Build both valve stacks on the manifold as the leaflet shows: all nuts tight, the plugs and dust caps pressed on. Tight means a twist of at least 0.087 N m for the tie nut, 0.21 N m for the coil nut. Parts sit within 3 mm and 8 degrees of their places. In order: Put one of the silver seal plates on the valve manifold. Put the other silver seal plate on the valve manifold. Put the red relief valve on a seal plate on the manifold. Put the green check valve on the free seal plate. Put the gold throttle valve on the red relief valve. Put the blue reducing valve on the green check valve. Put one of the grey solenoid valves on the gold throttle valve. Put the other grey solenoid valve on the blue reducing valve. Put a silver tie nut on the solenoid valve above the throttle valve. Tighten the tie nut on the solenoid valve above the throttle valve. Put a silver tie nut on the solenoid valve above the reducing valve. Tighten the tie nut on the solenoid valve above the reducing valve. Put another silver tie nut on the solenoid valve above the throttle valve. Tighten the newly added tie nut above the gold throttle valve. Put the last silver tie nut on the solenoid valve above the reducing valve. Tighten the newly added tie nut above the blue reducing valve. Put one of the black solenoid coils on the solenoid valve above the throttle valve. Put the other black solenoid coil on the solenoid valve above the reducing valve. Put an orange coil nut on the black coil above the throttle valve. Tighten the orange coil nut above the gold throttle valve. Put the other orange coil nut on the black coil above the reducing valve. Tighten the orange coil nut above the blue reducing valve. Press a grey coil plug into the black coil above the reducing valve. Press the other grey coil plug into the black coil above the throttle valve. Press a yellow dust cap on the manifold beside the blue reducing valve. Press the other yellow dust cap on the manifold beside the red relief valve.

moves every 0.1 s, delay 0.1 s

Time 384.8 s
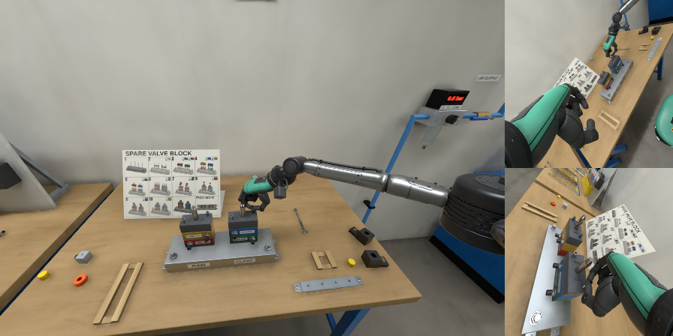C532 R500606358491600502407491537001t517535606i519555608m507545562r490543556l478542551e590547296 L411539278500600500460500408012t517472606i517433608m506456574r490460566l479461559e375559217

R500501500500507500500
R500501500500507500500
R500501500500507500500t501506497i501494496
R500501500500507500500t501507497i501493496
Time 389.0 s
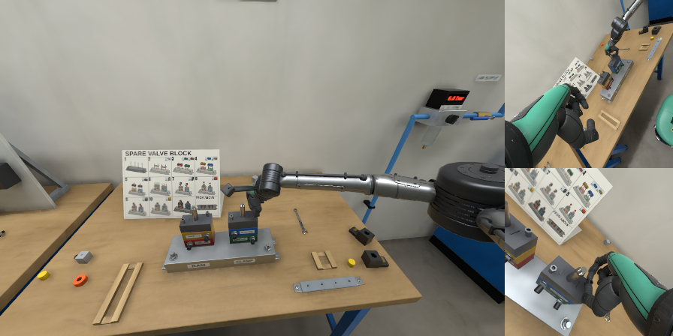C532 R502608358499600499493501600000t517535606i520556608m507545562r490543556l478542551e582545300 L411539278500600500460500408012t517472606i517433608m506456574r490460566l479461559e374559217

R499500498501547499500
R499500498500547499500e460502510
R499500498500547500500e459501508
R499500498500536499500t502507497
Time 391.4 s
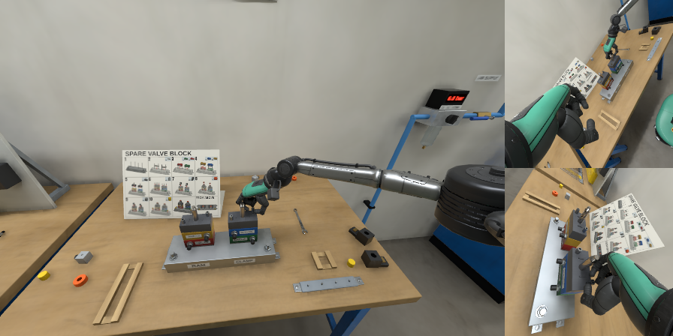C532 R501609357500600500405500531006t518534607i518566608m507544574r490540566l479539559e587545298 L411539278500600500460500408012t517472606i517433608m506456574r490460566l479461559e375559217

R501499500500516500500t501509494i502489495m500500497r500500497l500500498
R501500499500529499500t502517490i503483491e507479497
R501499499500536500500t502517490i503486492m500500497r500500497l501500497
R500499499500537500500t502518490i503486493m500500497r500500497
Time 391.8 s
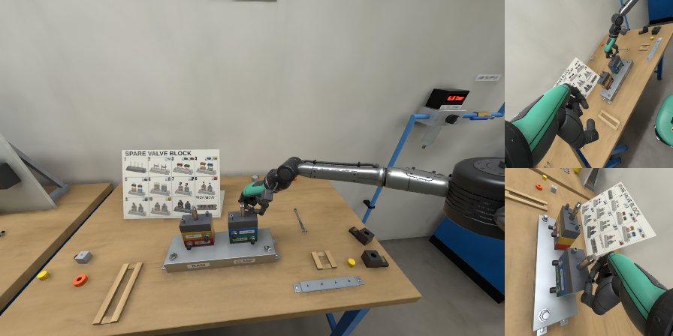C532 R501609357500600499421500562000t518536605i519559605m507544571r490540563l479539557e588539298 L411538278500600500460500408012t517472606i517433608m506456574r490460566l479461559e374559217

R500499498501537500500m500500497l501501498
R500500499501540499500i502485492m500500497r500500497l500500498
R500500499500544499500t503518488i503484491m500500497l500500498e483500508
R501500499500547499500i503483491m500500497r500501497l500500498
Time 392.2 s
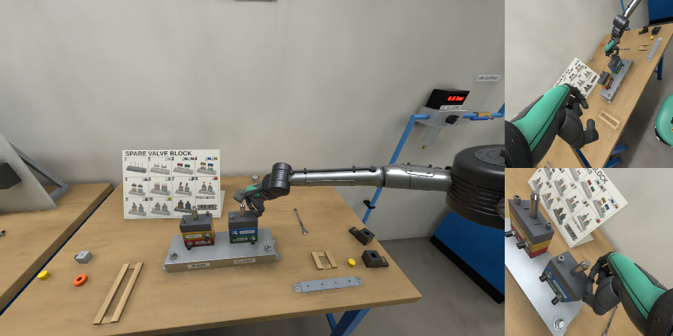C532 R501608357500600500467500595000t517538606i519560606m507544567r490540560l479540554e585537299 L411539278500600500460500408012t517472606i517433608m506456574r490460566l479461559e375559217

R500500499501547499500e471501511
R501500499501547499500t505517488m500500497r500501497l500501498
R500500498500546499500e460505511
R500500498500547499500t505516489i501486491m500501498r500501498
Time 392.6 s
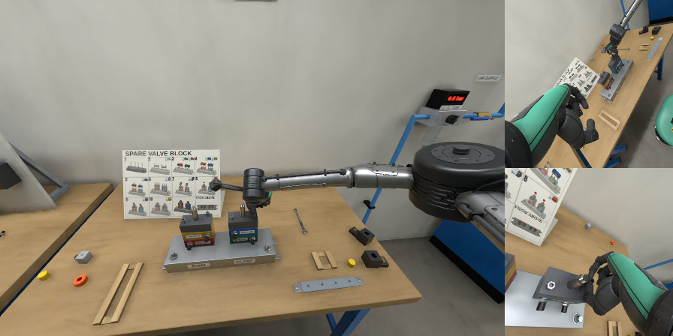C532 R502609357499600501533500594000t516538606i520559607m507544564r490541557l479541552e572538304 L411539278500600500460500408012t517472606i517433608m506456574r490460566l479461559e375559217

R500500498500544499500t504513492i501488493
R500500498500527499500t501505497i500495497r500501500
R500500499499505499500t499499500i499500500m500499501r500499501e495498500
R500500500499477500500t499498500i498501500
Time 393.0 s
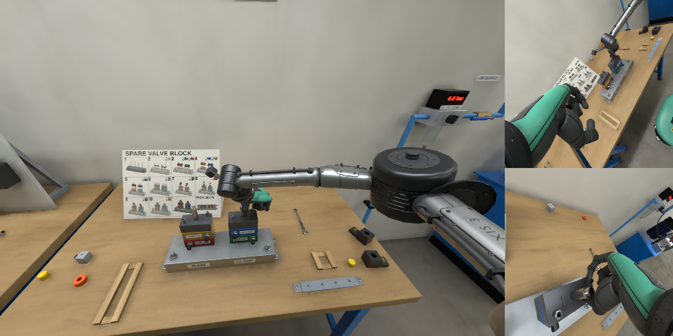C532 R501609356500600501567499575000t517538606i521559607m507544563r490542557l478541552e562541305 L411539278500600500460500408012t517472606i517433608m506456574r490460566l479461559e375559217

R501500500499456500500t500497500i500502500
R502500500499445501500t500497500i500503500e547490490
R502500500500442501500t500494501i499505500m500500501r500500501l500500501
R501500501500442501500t501493502i498505501m500500505r500499503l500500503
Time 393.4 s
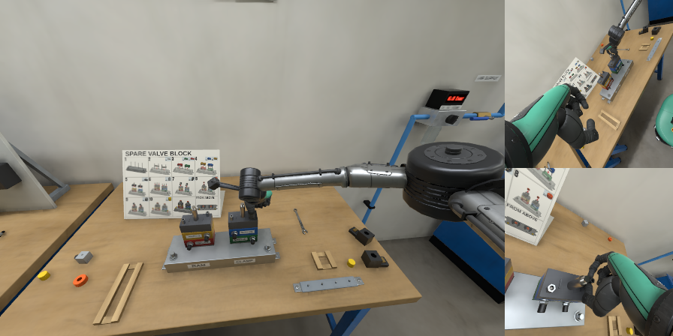C532 R501609357500600500503500600004t516534606i520563607m507544564r490541558l478541552e578537302 L411539278500600500460501408012t517472606i517433608m506456574r490460566l479461559e375559217

R500500501499443501500t501501501i497499501m499500510r500499509l500498508e532493487
R499499501500450501500t501505500i498496501e519486491
R499498502501459502500
R500499502500464501500i501495500
